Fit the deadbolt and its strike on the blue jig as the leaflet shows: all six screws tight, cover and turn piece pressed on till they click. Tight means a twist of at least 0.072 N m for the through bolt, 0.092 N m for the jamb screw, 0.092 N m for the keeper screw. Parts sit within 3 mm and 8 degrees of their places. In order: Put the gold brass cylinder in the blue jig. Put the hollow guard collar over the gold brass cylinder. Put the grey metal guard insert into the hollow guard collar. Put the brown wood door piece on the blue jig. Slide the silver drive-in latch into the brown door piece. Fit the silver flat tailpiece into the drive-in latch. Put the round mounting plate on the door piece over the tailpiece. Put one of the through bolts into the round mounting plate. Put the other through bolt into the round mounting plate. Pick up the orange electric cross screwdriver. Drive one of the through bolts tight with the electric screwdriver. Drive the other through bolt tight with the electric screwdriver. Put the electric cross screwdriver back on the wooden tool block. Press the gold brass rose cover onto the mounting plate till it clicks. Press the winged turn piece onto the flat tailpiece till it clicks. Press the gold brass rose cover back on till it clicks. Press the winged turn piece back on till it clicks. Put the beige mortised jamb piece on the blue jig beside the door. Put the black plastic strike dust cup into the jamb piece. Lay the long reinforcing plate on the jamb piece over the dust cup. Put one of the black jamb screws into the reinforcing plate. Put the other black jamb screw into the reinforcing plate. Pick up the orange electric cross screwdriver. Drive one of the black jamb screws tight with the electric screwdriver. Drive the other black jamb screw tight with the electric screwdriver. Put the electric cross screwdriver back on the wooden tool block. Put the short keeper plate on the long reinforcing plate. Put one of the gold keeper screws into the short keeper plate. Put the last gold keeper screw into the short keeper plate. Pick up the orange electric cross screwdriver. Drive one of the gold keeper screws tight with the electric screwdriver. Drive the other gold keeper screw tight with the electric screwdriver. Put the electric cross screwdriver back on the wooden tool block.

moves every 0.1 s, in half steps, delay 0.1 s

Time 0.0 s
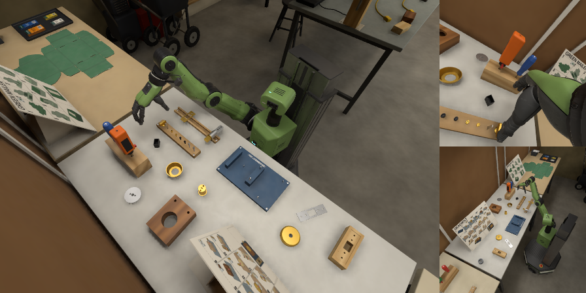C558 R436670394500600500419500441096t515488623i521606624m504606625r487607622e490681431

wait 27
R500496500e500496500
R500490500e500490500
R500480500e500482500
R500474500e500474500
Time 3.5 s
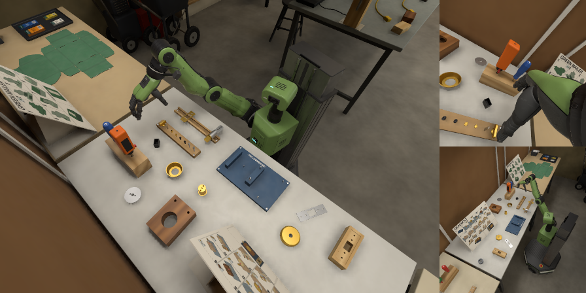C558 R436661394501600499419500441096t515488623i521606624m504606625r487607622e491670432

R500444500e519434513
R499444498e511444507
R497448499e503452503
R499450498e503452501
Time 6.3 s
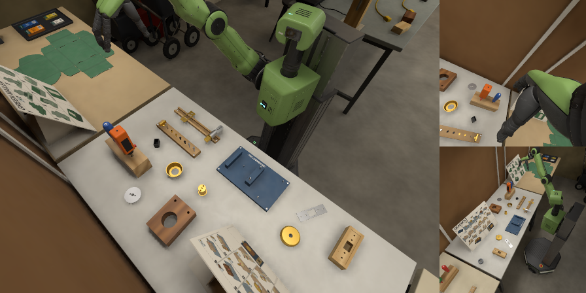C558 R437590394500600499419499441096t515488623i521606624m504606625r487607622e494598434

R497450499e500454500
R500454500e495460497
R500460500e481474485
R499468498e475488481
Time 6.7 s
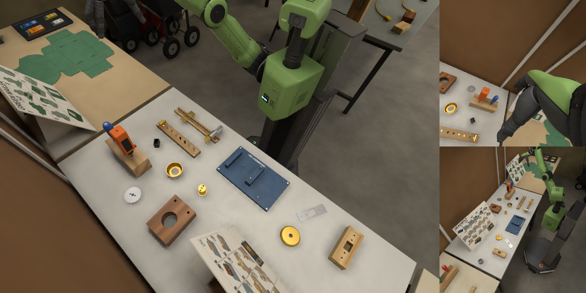C558 R437581394500600499419500441096t515488623i521606624m504606625r487607622e493590434

R497478499e484488488
R500486500e497486499
R503492501e503490501
hold
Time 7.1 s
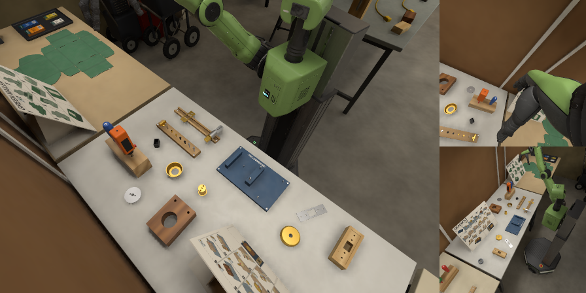C558 R436577394500600500419500441096t515488623i521606624m504606625r487607622e490588431

hold
hold
R500496500e500496500
R500492500e500492500
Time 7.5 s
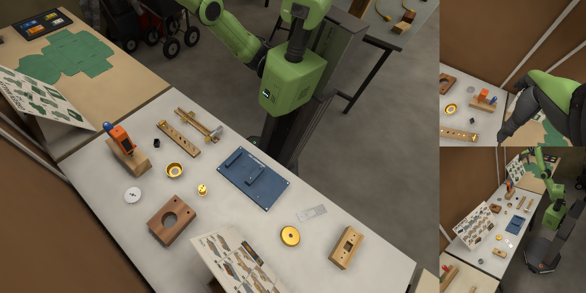C558 R436577394500600500419500441096t515488623i521606624m504606625r487607622e490587431

R500486500e500486500
R500478500e500480500
R500470500e500472500
R502464499e500466500
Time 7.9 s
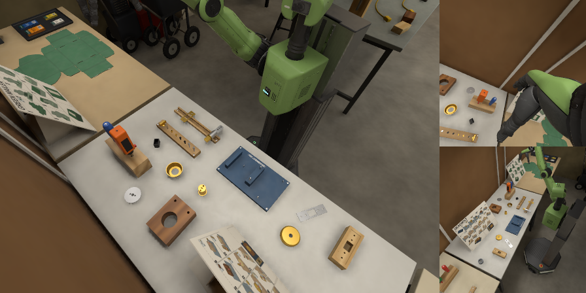C558 R436572394500600500419500441096t515488623i521606624m504606625r487607622e490583431

R500458500e503456503
R500452500e511444507
R500446500e519432515
R502444499e521432514
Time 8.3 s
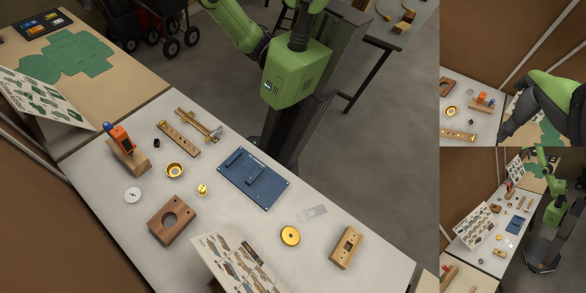C558 R436564394501600499419500441096t515488623i521606624m504606625r487607622e491575432

R502442499e514440510
R499450498e503452501
R497452499e500454500
R497452499e497456499
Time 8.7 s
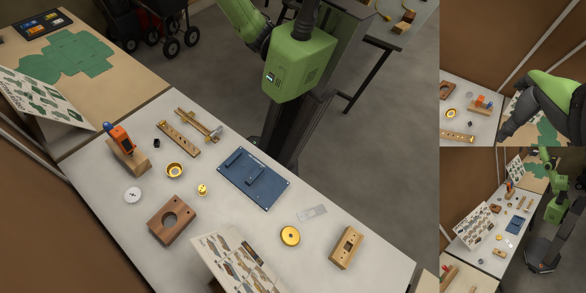C558 R437553394500600499419499441096t515488623i521606624m504606625r487607622e494562434

R500448500e503452501
R500448500e503452501
R500450500e501452502
R497450499e500454500
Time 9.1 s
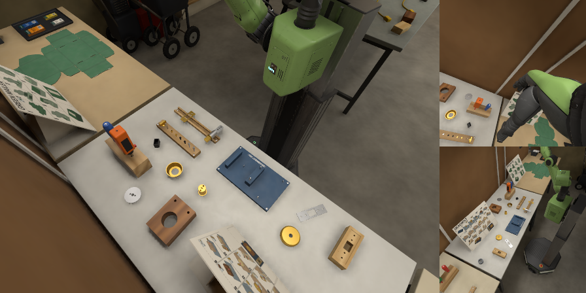C558 R437542394500600499419499441096t515488623i521606624m504606625r487607622e494550434

R497452499e500454500
R497450499e503452501
R500452500e500456500
R500450500e500456500
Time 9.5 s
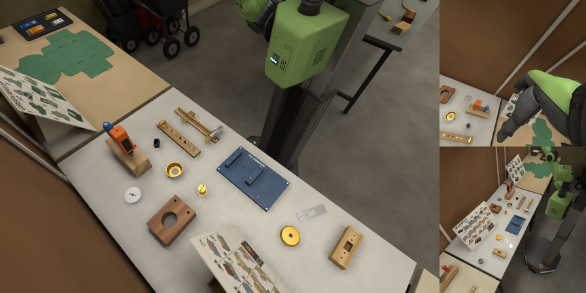C558 R437532394500600499419499441096t515488623i521606624m504606625r487607622e494540434

R499450498e500454500
R499450498e503452501
R499450498e503452501
R500450500e501452502
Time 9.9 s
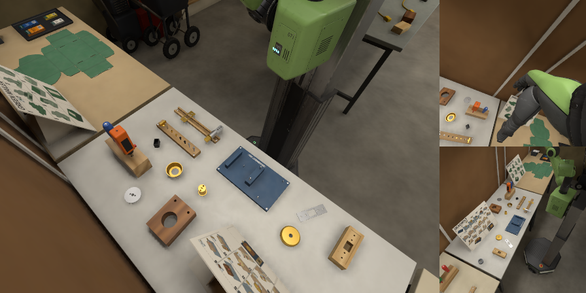C558 R437523394500600499419499441096t515488623i521606624m504606625r487607622e494532434

R500450500e500454500
R497450499e500454500
R497452499e500454500
R499452498e497456499
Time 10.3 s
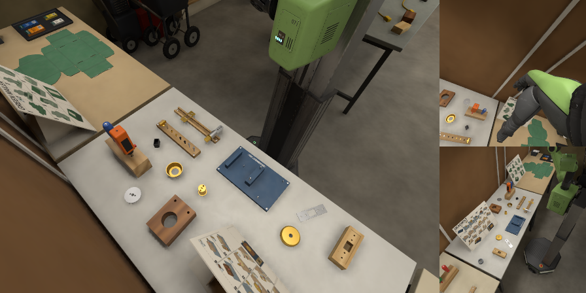C558 R437513394500600499419499441096t515488623i521606624m504606625r487607622e494522434

R500450500e500454500
R500450500e503452501
R500450500e501452502
R499450498e501452502
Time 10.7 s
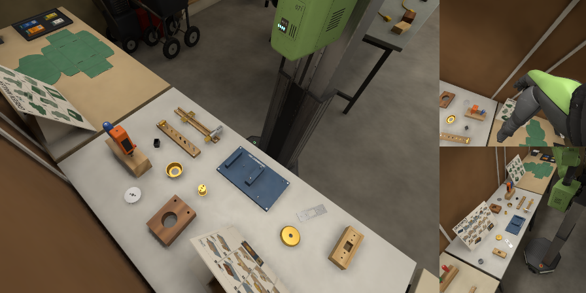C558 R437503394500600499419499441096t515488623i521606624m504606625r487607622e494512434

R497450499e500454500
R499452498e500456500
R500452500e500454500
R500454500e497456499
